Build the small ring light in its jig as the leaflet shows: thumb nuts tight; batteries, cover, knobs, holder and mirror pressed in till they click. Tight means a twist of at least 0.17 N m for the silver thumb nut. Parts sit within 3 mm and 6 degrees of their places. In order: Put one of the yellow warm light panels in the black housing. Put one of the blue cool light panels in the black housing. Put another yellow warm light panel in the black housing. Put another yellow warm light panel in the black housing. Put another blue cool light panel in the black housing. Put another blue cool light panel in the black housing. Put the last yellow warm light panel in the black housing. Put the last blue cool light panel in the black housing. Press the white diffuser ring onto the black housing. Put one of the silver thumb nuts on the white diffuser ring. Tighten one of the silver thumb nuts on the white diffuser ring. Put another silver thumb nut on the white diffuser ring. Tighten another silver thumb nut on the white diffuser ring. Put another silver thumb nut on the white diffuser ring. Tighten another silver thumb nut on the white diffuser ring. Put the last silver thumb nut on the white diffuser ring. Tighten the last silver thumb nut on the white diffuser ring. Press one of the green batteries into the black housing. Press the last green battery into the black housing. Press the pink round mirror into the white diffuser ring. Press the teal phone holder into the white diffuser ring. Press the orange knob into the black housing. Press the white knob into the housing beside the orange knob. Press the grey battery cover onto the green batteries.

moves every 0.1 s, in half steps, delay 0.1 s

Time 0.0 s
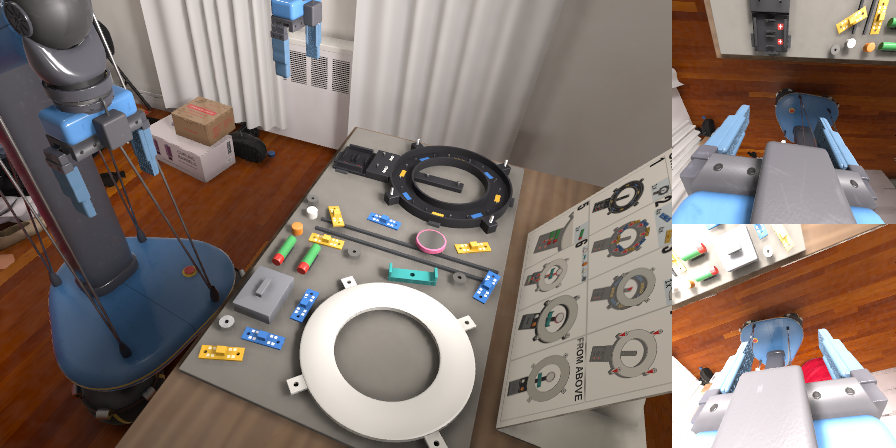C544 R428600372500600500448500415094e359563405 L482599472500600500448500414094e411564501

hold
B501500500
B504499501
B509497501
B514495501
B518495502
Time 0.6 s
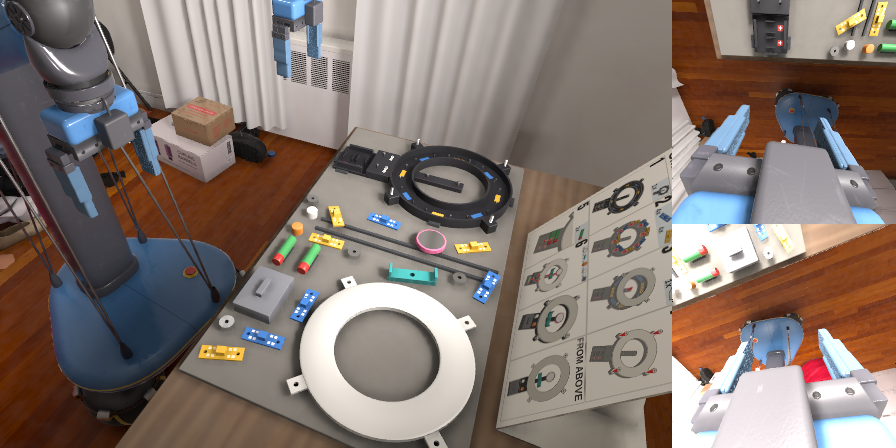C544 R429599371500600500448500414094e360563404 L483599472500600500449500414094e412564499

B521494503
B525492503
B528491504
B531491504
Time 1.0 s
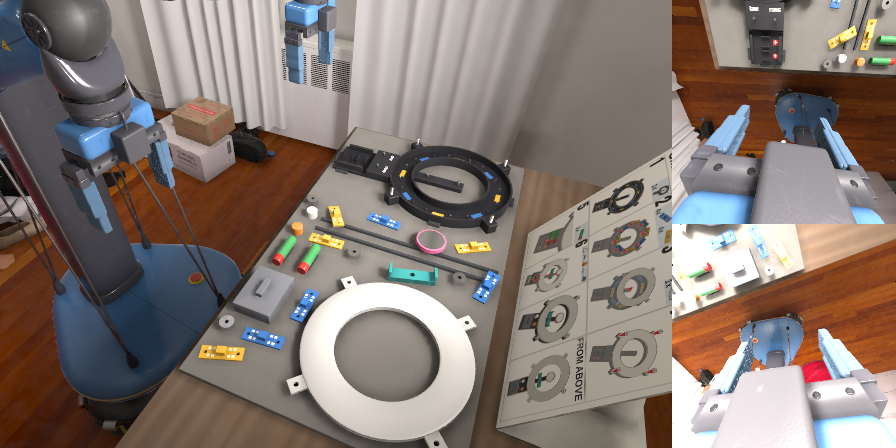C544 R437600364500600500449500414094e367563397 L490599465500600500449500414094e419564492

B533490504
B535490504
B536489505
B537489505
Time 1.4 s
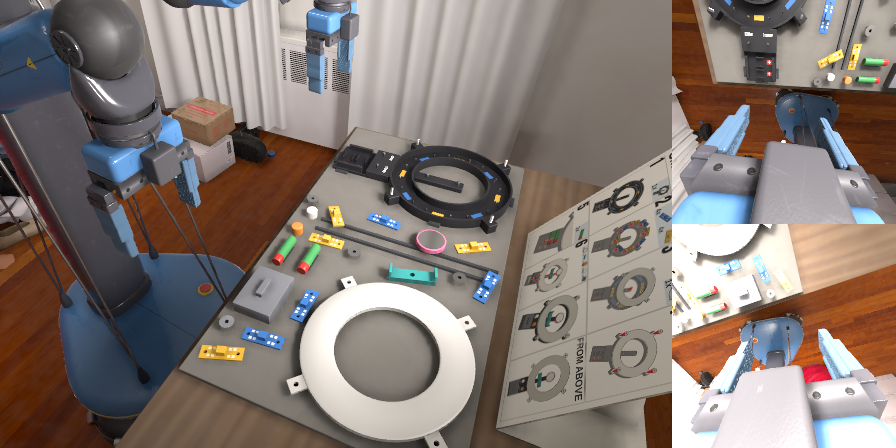C544 R448599354500600500450500413094e378563386 L500599455500600500450500413094e428564482

B537489505
B537489504
B536489504
B535490504
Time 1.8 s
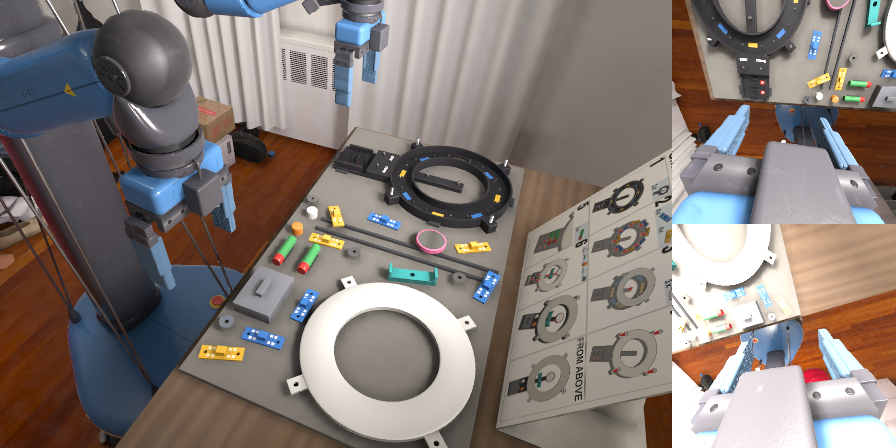C544 R460600344500600500451500413094e391563373 L510599446500600500452500413094e440564470

B533490504
B530491504
B527492504
B524493503
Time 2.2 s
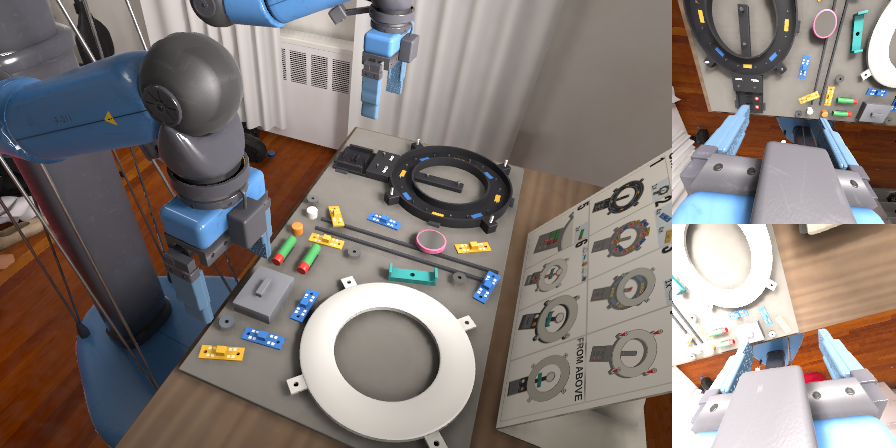C544 R472600333500600500452500412094e403563363 L521599436500600500453500412094e450564460

B520494502
B516495502
B512496502
B507498501
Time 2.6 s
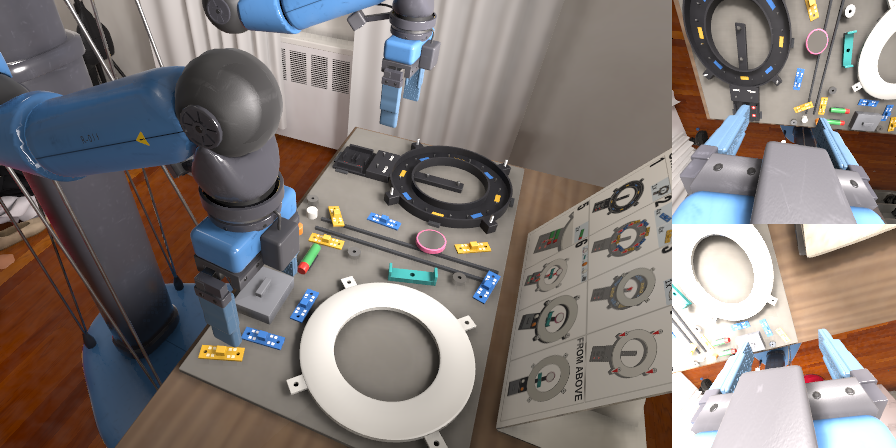C544 R481600326500600500453500412094e410563356 L529599430500600500453500411094e457564454

hold
L497498503
hold
R499498501
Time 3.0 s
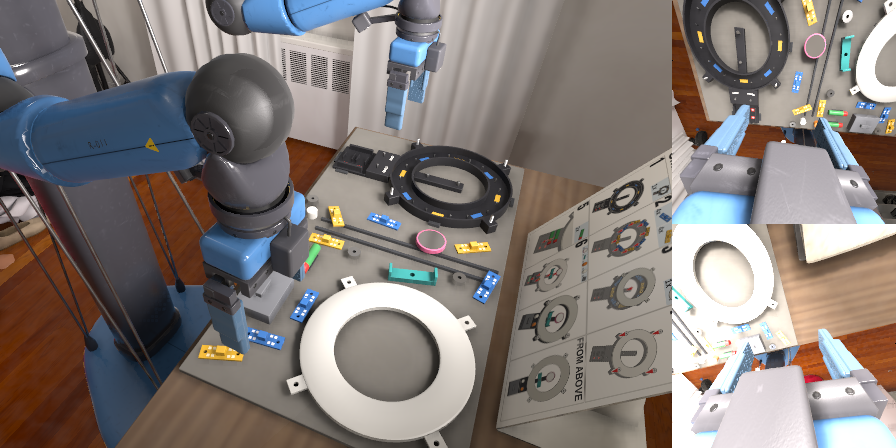C544 R482600325500600500453500412094e412563355 L531599429500600500454500411094e458564453

hold
hold
hold
hold
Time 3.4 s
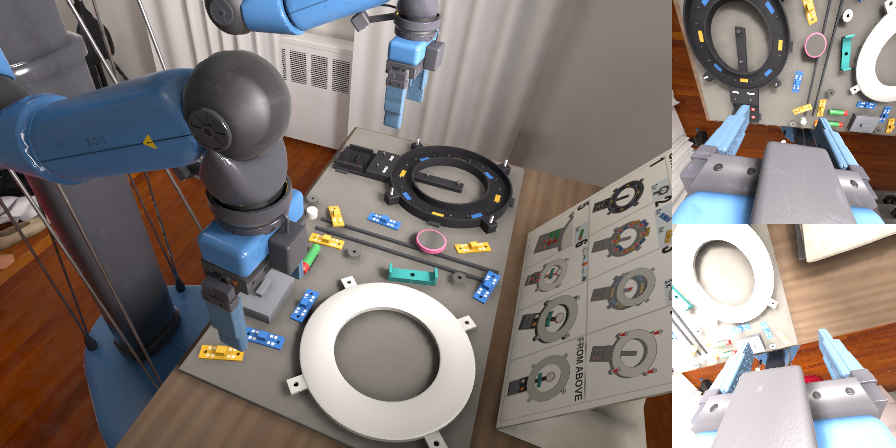C544 R482600325500600500453500412094e411563355 L530599429500600500454500411094e458564453

hold
R480502508 L490498501499494499460
R460508516 L482498498497490500460
R437514525 L479500495497488500460
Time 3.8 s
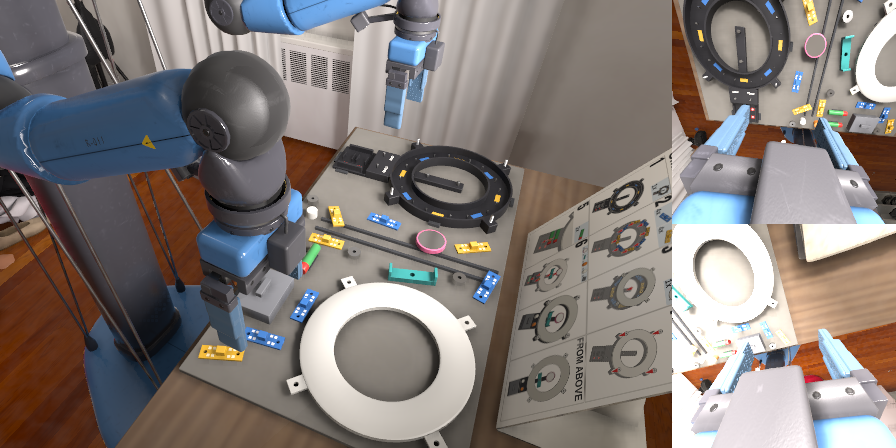C544 R481600326500600500453500412094e410564355 L530599429500600500455500411094e457564453

R418518530 L480500494497488500500
R408520534 L479498495497486500500
R406520535 L476498495497486500460
R405520537 L476500495497486503460
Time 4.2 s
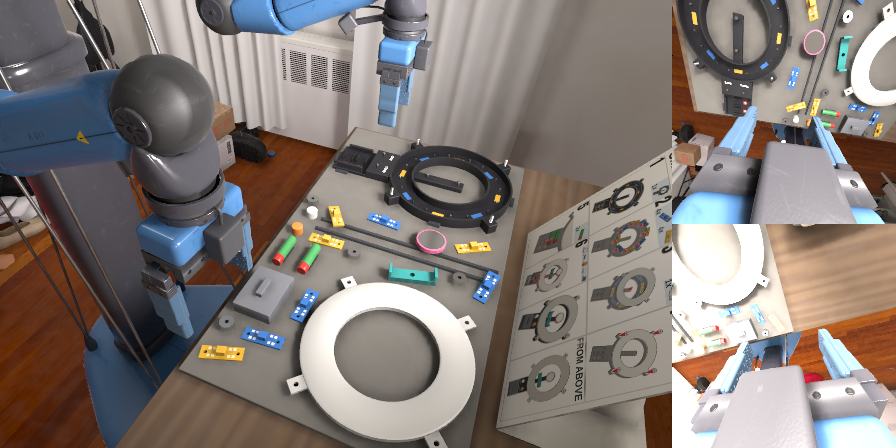C544 R464604332500600500453500412094e393566362 L525599428500600498464498407067e453565454

R405520537 L476500495497484503471
R406522538 L476500495496484501500
R408526537 L475502494496484501500
R409536535 L475500494497484503500
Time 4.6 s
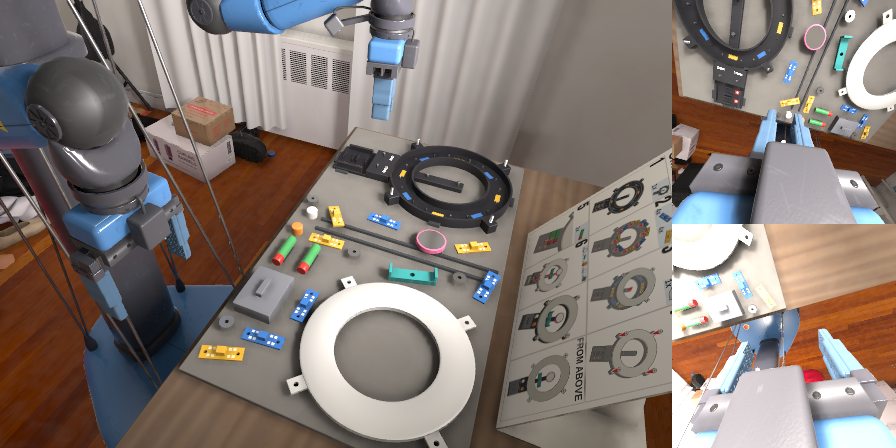C544 R443608340500600500453500412094e371562372 L520599427499600495475495403023e449565456

R412544533 L476498495497486503500
R420556530 L476500495496486504500
R430566529 L477500494496484504500
R442576523 L477500494497484503500
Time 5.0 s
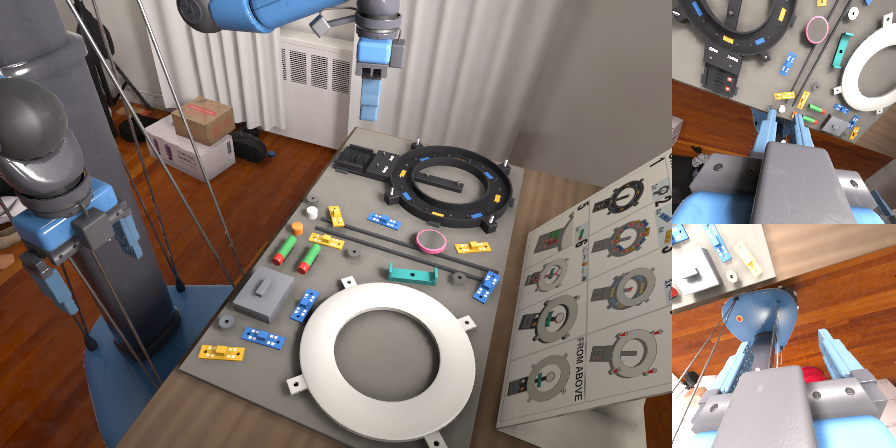C544 R424618348500600500453500412094e352553382 L514599425498600492487492401023e445566457

R452582519 L476500493497484503500
R463590516 L477502494497484506500
R472594514 L477502494497486506500
R479598512 L477502494499486504500
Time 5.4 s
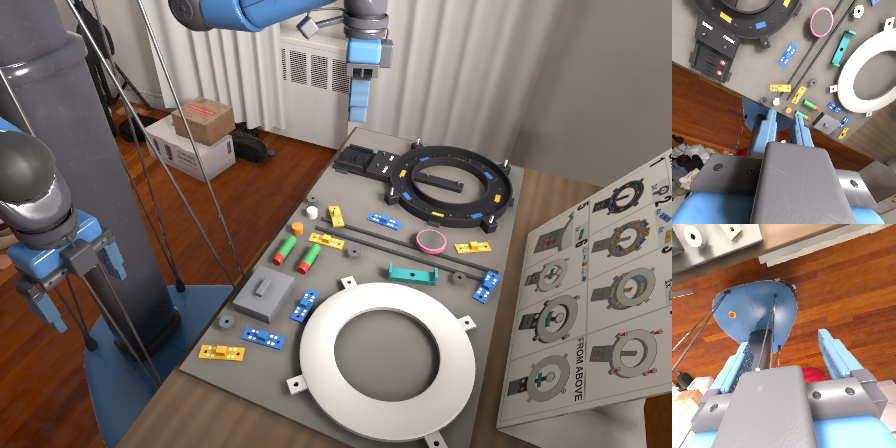C544 R414634352500600500453500412094e347549386 L510599424497599490498490401023e441565459

R483600511 L479504493499484504500
R483596511 L485508496499486504500
R481586510 L487510498499490504500
R484566507 L489510500497492503500
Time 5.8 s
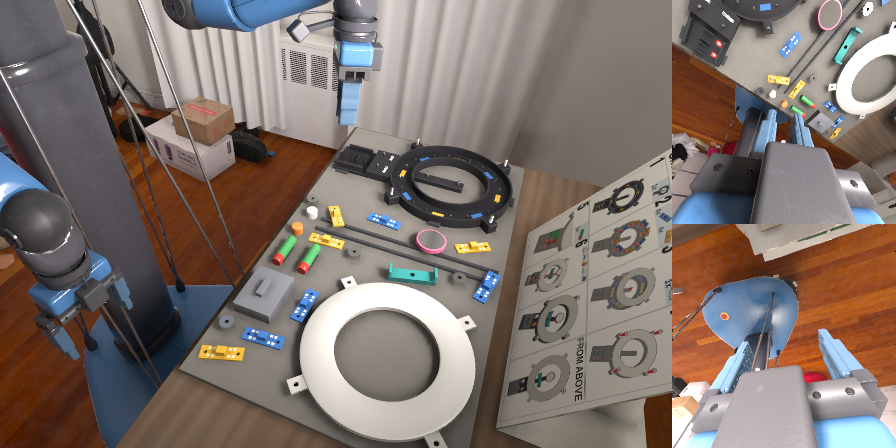C544 R409659355500600500453500412094e351552383 L505600423495599488511489401023e438565460

R489544505 L492508500499492501500
R496522504 L494504500499494501500
hold
L500500500500500500500
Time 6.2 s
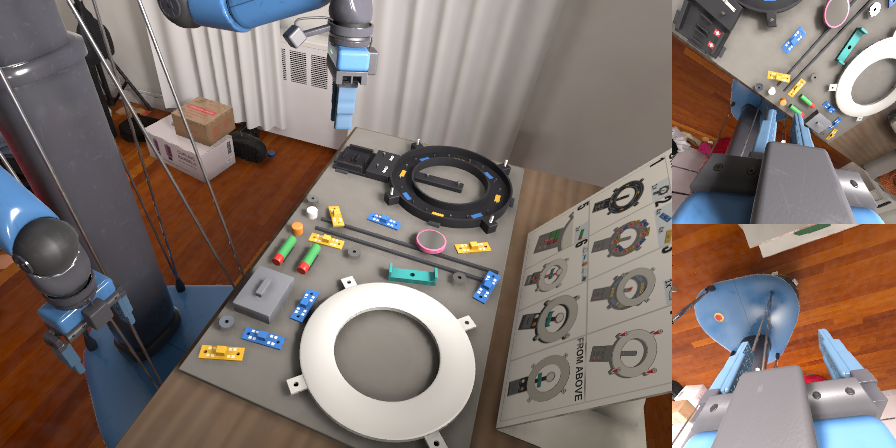C544 R406670356500600500453500412094e355555381 L503602423494599486517488402023e436565461

hold
hold
R500506500e501506504 L500506500e500506500
R500516500e501516504 L500516500e500518500
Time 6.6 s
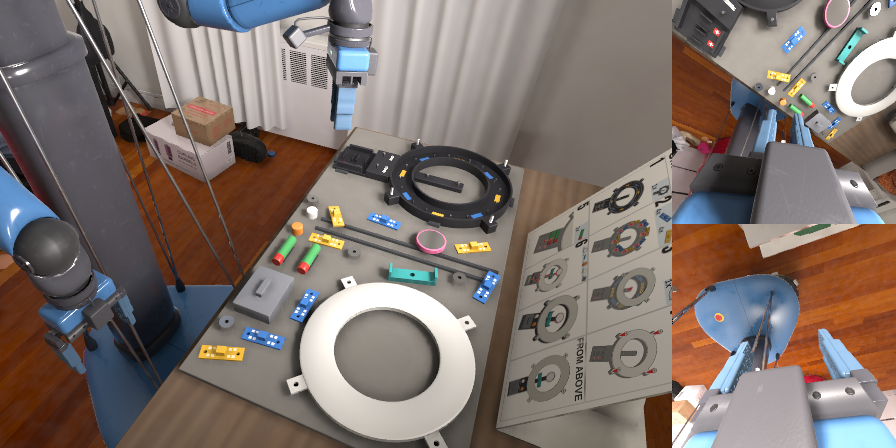C544 R406670356500600500453500412094e355555381 L503602423494599486517488402023e436565461

R500528500e499528501 L500528500e500530500
R500538500e500538500 L500538500e500538500
R500548500e503544500 L500548500e499542501
R500552500e506546497 L500552500e499542501
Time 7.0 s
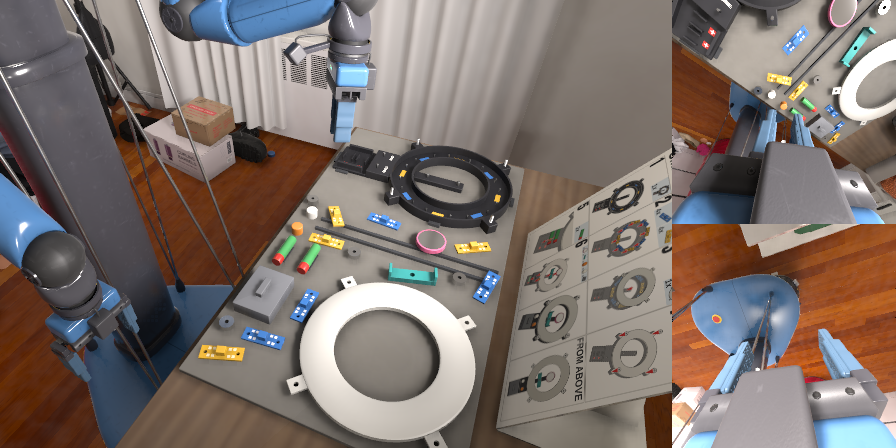C544 R406677356500600500453500412094e355561381 L503610423494599486517488402023e436571461

R500546500e503542500 L500546500e500540500
R500540500e500540500 L500540500e500540500
R500538500e499540501 L500540500e500540500
R500540500e499540501 L500540500e500540500
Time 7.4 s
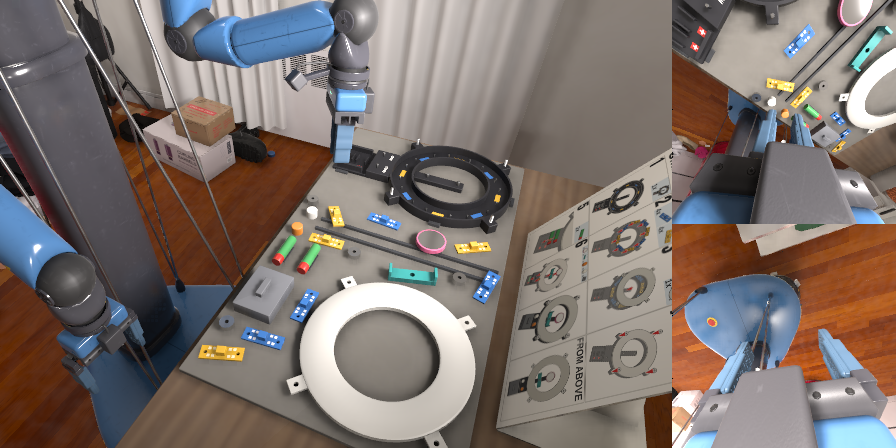C544 R406687356500600500453500412094e356570381 L503619423494599486517488402023e435580461

R500538500e499540501 L500538500e500540500
R500538500e499540501 L500538500e500540500
R500538500e499540501 L500538500e500540500
R500542500e500540500 L500542500e500540500
